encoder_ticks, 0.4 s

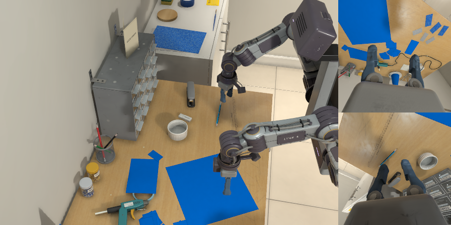R joints 158 10 11 107 20 -51 30, 390 -227 211, 0 0 -100, 64 76 0, 29. L joints 159 2 -7 86 -1 -73 -6, 426 268 306, 0 0 -100, 0 100 0, 72. Torso joints 380. Base. Camera 554 1058 1400, 4 -71 -71, -100 -4 -2
3846,2158,2170,3264,2281,1467,2395,29,3859,2074,1972,3024,2034,1214,1981,72,380,0,0,2048

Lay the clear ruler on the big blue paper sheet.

3808,2236,2121,3338,2314,1596,2531,16,3859,2073,1971,3023,2034,1214,1980,72,380,0,0,2048
